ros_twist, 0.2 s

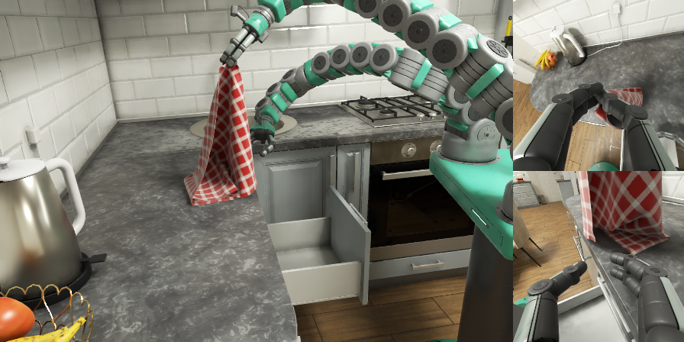R 741 -167 905, 14 92 -37, 99 -15 0, 32, tips 0 -25 145, 12 24 147, -12 24 147. L 783 -20 1220, 60 49 -64, 33 -87 -36, 0, tips 0 4 146, 12 -1 147, -12 -7 149. Camera 598 1085 1324, 11 -93 -36, -99 -9 -6

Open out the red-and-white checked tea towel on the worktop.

right_twist: {linear: {x: 0.000, y: 0.000, z: 0.000}, angular: {x: 0.00, y: 0.00, z: 0.00}}
right_gripper: {position: 0.032}
right_thumb: {thumb_x: 0.000, thumb_y: 0.000, thumb_z: 0.000}
right_index: {index_x: 0.000, index_y: 0.000, index_z: 0.000}
right_middle: {middle_x: 0.000, middle_y: 0.000, middle_z: 0.000}
left_twist: {linear: {x: 0.000, y: 0.000, z: 0.000}, angular: {x: 0.00, y: 0.00, z: 0.00}}
left_gripper: {position: 0.000}
left_thumb: {thumb_x: 0.000, thumb_y: 0.000, thumb_z: 0.000}
left_index: {index_x: 0.000, index_y: 0.000, index_z: 0.000}
left_middle: {middle_x: 0.000, middle_y: 0.000, middle_z: 0.000}
